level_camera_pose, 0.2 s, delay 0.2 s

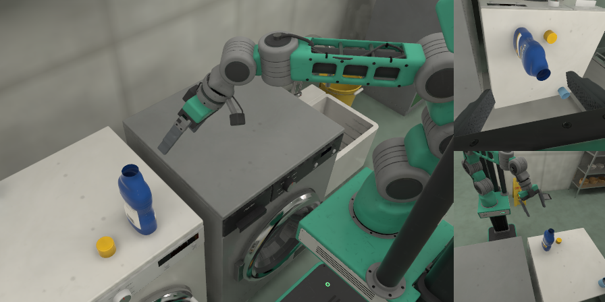R -102 706 708, -51 86 6, -49 -23 -84, 110. Camera 1074, 1 73 68, 100 -1 0
R475677427449586506451477416110

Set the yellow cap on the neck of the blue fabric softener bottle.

R461691426429570508484494401110
